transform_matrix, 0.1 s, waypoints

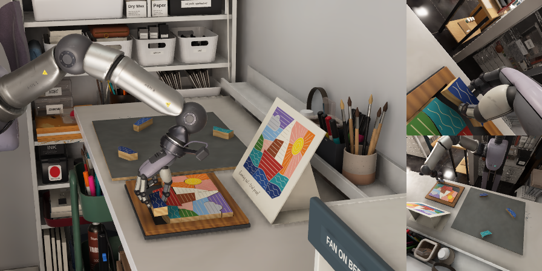R 411 -433 63, 6 2 -100, -100 -2 -6, 20, tips 13 23 104, 20 56 105, 5 55 105, -8 36 47. Base. Camera 139 -1770 675, 26 91 -32, 96 -27 0
matrix: 0.021 -0.998 0.064 0.411 -1.000 -0.020 0.020 -0.433 -0.018 -0.064 -0.998 0.063; gripper: 0.020; thumb: 0.013 0.023 0.104; index: 0.020 0.056 0.105; middle: 0.005 0.055 0.105; ring: -0.008 0.036 0.047
base: 0.000 0.000 0.000

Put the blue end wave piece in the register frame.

matrix: 0.021 -0.998 0.064 0.411 -1.000 -0.020 0.020 -0.433 -0.018 -0.064 -0.998 0.061; gripper: 0.005; thumb: 0.014 0.036 0.102; index: 0.019 0.049 0.103; middle: 0.005 0.049 0.102; ring: -0.008 0.035 0.048
